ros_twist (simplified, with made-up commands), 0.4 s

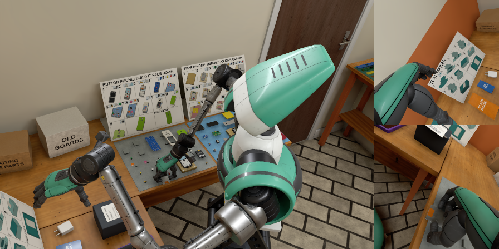R 297 -242 819, -6 9 -99, 87 49 -1, 19, tips 17 23 107, 17 69 107, 6 44 67, -10 41 59, -22 40 54. L 530 277 1293, 0 0 -100, -100 0 0, 96, tips 15 12 123, 21 -106 124, 4 -106 125, -13 -107 122, -28 -104 102. Base. Camera 237 854 2098, 0 -76 -64, -99 -8 11

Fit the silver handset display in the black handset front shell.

right_twist: {linear: {x: 0.001, y: 0.000, z: 0.019}, angular: {x: 0.00, y: 0.00, z: 0.00}}
right_gripper: {position: 0.004}
right_thumb: {thumb_x: 0.000, thumb_y: 0.000, thumb_z: 0.000}
right_index: {index_x: 0.000, index_y: 0.000, index_z: 0.000}
right_middle: {middle_x: 0.000, middle_y: 0.000, middle_z: 0.000}
right_ring: {ring_x: 0.000, ring_y: 0.000, ring_z: 0.000}
right_little: {little_x: 0.000, little_y: 0.000, little_z: 0.000}
left_twist: {linear: {x: 0.000, y: 0.000, z: 0.000}, angular: {x: 0.00, y: 0.00, z: 0.00}}
left_gripper: {position: 0.096}
left_thumb: {thumb_x: 0.000, thumb_y: 0.000, thumb_z: 0.000}
left_index: {index_x: 0.000, index_y: 0.000, index_z: 0.000}
left_middle: {middle_x: 0.000, middle_y: 0.000, middle_z: 0.000}
left_ring: {ring_x: 0.000, ring_y: 0.000, ring_z: 0.000}
left_little: {little_x: 0.000, little_y: 0.000, little_z: 0.000}
cmd_vel: {linear: {x: 0.000, y: 0.000}, angular: {z: 0.000}}
